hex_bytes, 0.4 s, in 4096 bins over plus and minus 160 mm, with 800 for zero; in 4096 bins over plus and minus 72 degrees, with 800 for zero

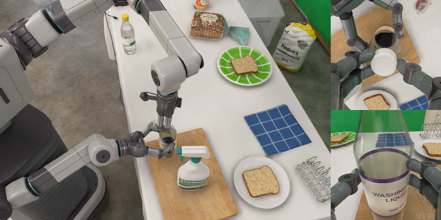R -12 916 513, 92 21 32, 33 1 -94, 55, tips 0 -37 145, 12 34 147, -12 35 146. L -7 810 517, 0 100 0, 27 1 96, 24, tips 0 20 144, 12 -22 145, -12 -21 145. Camera 1046, -2 82 57, 100 2 0

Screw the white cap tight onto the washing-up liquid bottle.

800800800800800800AF68008008008008008008008008007EE7F78057FB7F8B12EC9800800800800800800800800800
